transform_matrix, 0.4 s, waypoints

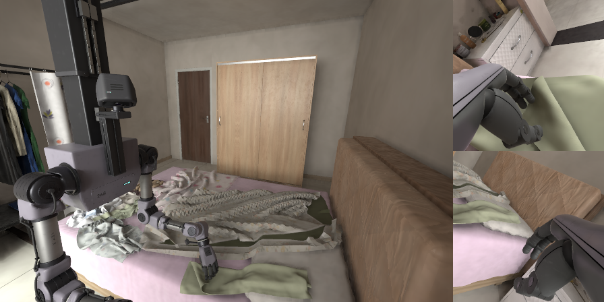R 526 -160 627, 34 34 -88, 62 62 48, 39, tips 15 20 124, 23 74 125, 5 74 125, -13 74 122, -34 75 109. L 419 176 516, 0 0 -100, -77 64 0, 36, tips 15 -21 124, 23 -73 125, 5 -73 126, -13 -73 122, -34 -73 110. Base. Camera 817 -512 1380, -37 89 -25, 92 39 1
right matrix: -0.706 0.623 0.337 0.526 0.708 0.620 0.338 -0.160 0.002 0.478 -0.879 0.627; gripper: 0.039; thumb: 0.015 0.020 0.124; index: 0.023 0.074 0.125; middle: 0.005 0.074 0.125; ring: -0.013 0.074 0.122; little: -0.034 0.075 0.109
left matrix: -0.642 -0.767 0.001 0.419 -0.767 0.642 0.000 0.176 -0.001 -0.001 -1.000 0.516; gripper: 0.036; thumb: 0.015 -0.021 0.124; index: 0.023 -0.073 0.125; middle: 0.005 -0.073 0.126; ring: -0.013 -0.073 0.122; little: -0.034 -0.073 0.110
base: 0.000 0.000 0.000

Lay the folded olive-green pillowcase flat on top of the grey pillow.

right matrix: -0.706 0.623 0.336 0.526 0.708 0.620 0.339 -0.159 0.003 0.478 -0.879 0.627; gripper: 0.040; index: 0.022 0.074 0.125; ring: -0.013 0.075 0.122
left matrix: -0.641 -0.767 0.004 0.420 -0.767 0.641 0.002 0.177 -0.004 -0.002 -1.000 0.494; index: 0.023 -0.072 0.125; middle: 0.005 -0.072 0.126; ring: -0.013 -0.072 0.122; little: -0.034 -0.074 0.110
